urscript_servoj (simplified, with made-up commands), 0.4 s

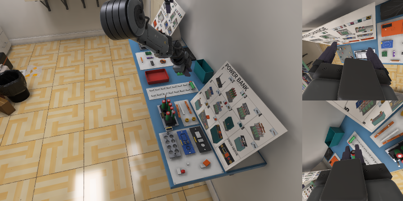R joints -35 55 -32 114 8 -28 96, 258 -285 1011, 53 17 -83, -49 -74 -46, 17. L joints -24 29 -11 125 5 -90 -8, 324 329 1114, 20 29 -93, -41 -84 -35, 94. Torso joints 756. Base. Camera -84 -1002 1622, 14 67 -73, 98 -20 0
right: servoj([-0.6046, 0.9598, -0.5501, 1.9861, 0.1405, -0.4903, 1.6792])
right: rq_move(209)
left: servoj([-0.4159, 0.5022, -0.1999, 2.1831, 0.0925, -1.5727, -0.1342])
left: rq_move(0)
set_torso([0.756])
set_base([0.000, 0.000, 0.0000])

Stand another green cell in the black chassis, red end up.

right: servoj([-0.8090, 1.1071, -0.6355, 1.8967, 0.5283, -0.0068, 1.1865])
right: rq_move(255)
left: servoj([-0.4144, 0.5047, -0.2030, 2.1823, 0.0927, -1.5727, -0.1309])
